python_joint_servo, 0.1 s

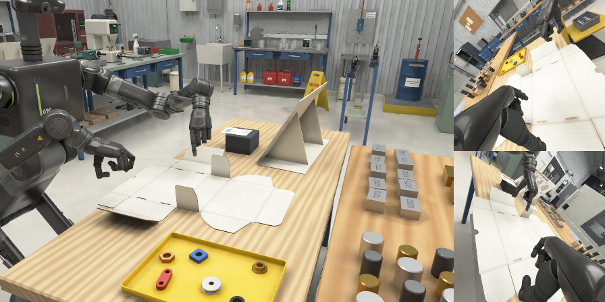R joints 41 45 -30 121 61 -75 6, 455 -154 90, 11 10 -99, 72 68 15, 24, tips 16 20 107, 17 75 108, 6 43 75, -10 40 67, -21 39 60. L joints 62 28 -38 79 76 -83 -34, 566 135 95, 2 -4 -100, -38 92 -4, 64, tips 15 7 124, 15 -101 125, 6 -44 74, -10 -40 66, -21 -39 60. Torso joints 283. Base. Camera 1115 -910 538, -36 86 -36, 92 38 1
right.servo_j([0.710, 0.786, -0.529, 2.108, 1.057, -1.302, 0.108])
right.gripper.move(0.024)
right.move_thumb(0.016, 0.020, 0.107)
right.move_index(0.017, 0.075, 0.108)
right.move_middle(0.006, 0.043, 0.075)
right.move_ring(-0.010, 0.040, 0.067)
right.move_little(-0.021, 0.039, 0.060)
left.servo_j([1.085, 0.494, -0.664, 1.377, 1.331, -1.451, -0.598])
left.gripper.move(0.064)
left.move_thumb(0.015, 0.007, 0.124)
left.move_index(0.015, -0.101, 0.125)
left.move_middle(0.006, -0.044, 0.074)
left.move_ring(-0.010, -0.040, 0.066)
left.move_little(-0.021, -0.039, 0.060)
torso.move(0.283)
base.move(0.000, 0.000, 0.000)

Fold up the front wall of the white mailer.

right.servo_j([0.655, 0.696, -0.621, 2.243, 0.820, -1.343, 0.321])
right.move_middle(0.006, 0.043, 0.074)
right.move_ring(-0.010, 0.040, 0.066)
left.servo_j([1.127, 0.359, -0.732, 1.226, 1.325, -1.458, -0.736])
left.gripper.move(0.069)
left.move_thumb(0.015, 0.011, 0.123)
left.move_index(0.015, -0.104, 0.124)
left.move_middle(0.006, -0.044, 0.075)
left.move_ring(-0.010, -0.041, 0.066)
